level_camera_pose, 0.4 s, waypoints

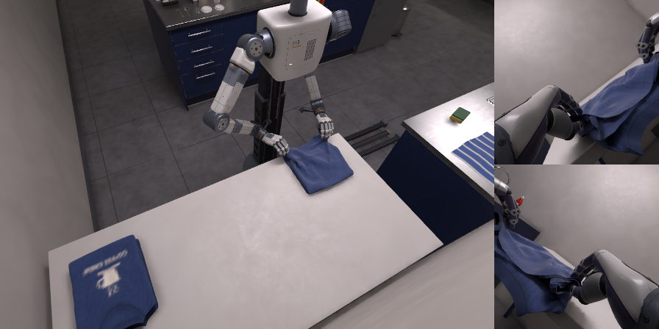R 206 1134 906, 58 65 -50, 49 -76 -42, 11, tips 15 33 124, 21 59 125, 4 60 126, -12 58 122, -28 62 110. L 424 1133 1012, 7 64 -76, -6 77 64, 11, tips 15 -34 124, 21 -59 126, 4 -60 125, -13 -59 122, -28 -61 110. Base. Camera 1183, 0 81 59, 100 0 0
R551783476558565450549424458011t500500500i500500500m500500500r500500500l500500500 L606783503507564424494577564011t500500500i500500500m500500500r500500500l500500500 B500500500

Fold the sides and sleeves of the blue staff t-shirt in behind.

R552783476558565450549424458029t500491501i500512500m500509500r500513500l500510500 L606782503507564424494577564028t500509500i500491499m500491500r500491500l500489499
